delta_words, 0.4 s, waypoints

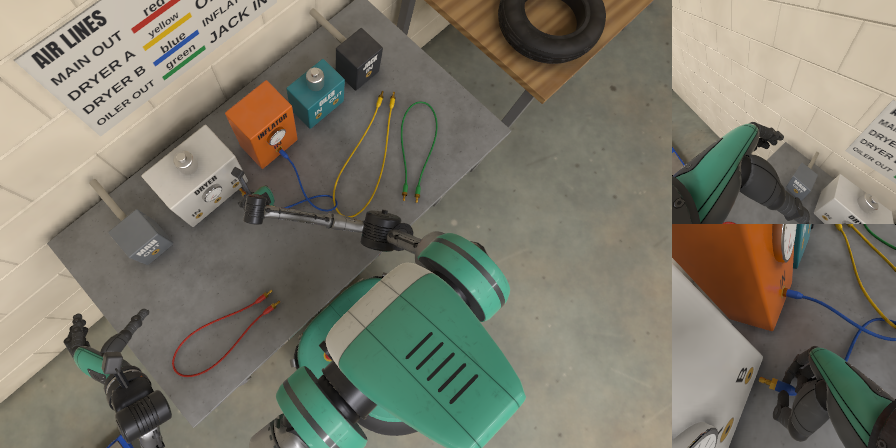R -255 1314 404, -62 78 6, 66 48 58, 1, tips 17 35 106, 19 58 108, 7 45 63, -10 42 56, -22 42 51. L -404 857 37, -8 62 78, 99 -1 11, 96, tips 15 12 123, 21 -106 124, 4 -106 125, -13 -107 122, -28 -104 102. Base. Camera 1347, 1 97 24, 100 -1 0

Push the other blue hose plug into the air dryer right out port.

R left 14 down 1 away 15 tipnear 1 cw 1 close 1t504522486i505477484m500500500r500500500l500500500 L right 0 B500500500
